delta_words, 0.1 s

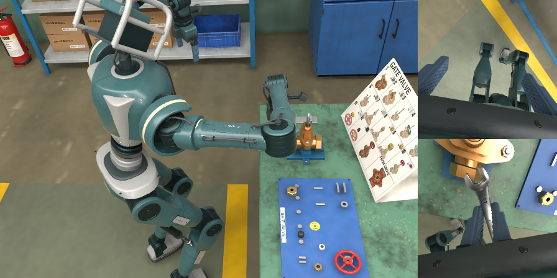R 160 1078 1025, 12 98 -13, 39 -17 -90, 14. L -165 909 1329, 0 100 0, 53 0 -85, 110. Base. Camera 1196, -7 72 69, 100 9 0

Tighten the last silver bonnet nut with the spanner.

R right 10 up 4 near 16 tipnear 1 ccw 9 tipright 1 close 14 L right 0 B500500500
